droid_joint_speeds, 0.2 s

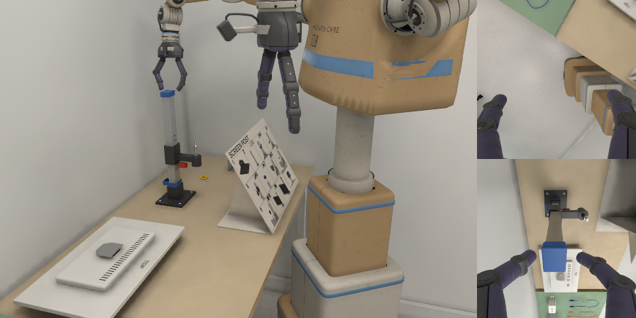R joints 115 54 -126 69 -72 26 -39, 445 -481 1189, 11 15 -98, -81 58 0, 52, tips 0 -35 146, 0 34 147. L joints -26 146 27 114 -55 38 -117, 351 348 1290, 0 0 -100, 0 -100 0, 126, tips 0 75 146, 0 -74 147. Torso joints 727. Base. Camera 558 925 1447, -23 -91 -36, -97 25 -3

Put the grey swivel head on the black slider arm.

[0.20, 0.39, 0.03, 0.33, -0.18, -0.25, 0.19, 0.59, 0.000, 0.000, 0.000, 0.000, 0.000, 0.000, 0.00, 0.00, 0.00, 0.00, 0.00, 0.00, 0.00, 0.00, 0.000, 0.000, 0.000, 0.000, 0.000, 0.000, 0.000, 0.000, 0.000, 0.00]
